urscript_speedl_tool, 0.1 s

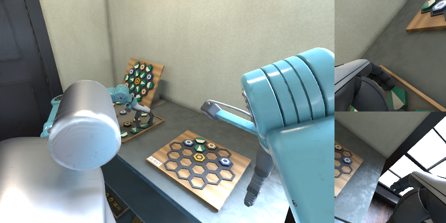R 190 254 222, 0 100 0, 83 0 56, 96, tips 15 -12 123, 21 106 124, 4 106 125. L -114 521 845, 0 100 0, -87 0 -50, 51, tips 15 -14 124, 21 -79 125, 4 -80 125. Base. Camera 550, 1 46 89, 100 -3 0

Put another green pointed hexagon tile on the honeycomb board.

speedl(in_tool([0.000, 0.000, 0.000, 0.00, 0.00, 0.00]), a=5) # right
rq_move(0) # right
set_thumb([0.000, 0.000, 0.000]) # right
set_index([0.000, 0.000, 0.000]) # right
set_middle([0.000, 0.000, 0.000]) # right
speedl(in_tool([0.004, 0.003, 0.011, 0.00, 0.00, 0.00]), a=5) # left
rq_move(118) # left
set_thumb([0.000, 0.000, 0.000]) # left
set_index([0.000, 0.000, 0.000]) # left
set_middle([0.000, 0.000, 0.000]) # left
set_base([0.000, 0.000, 0.00])
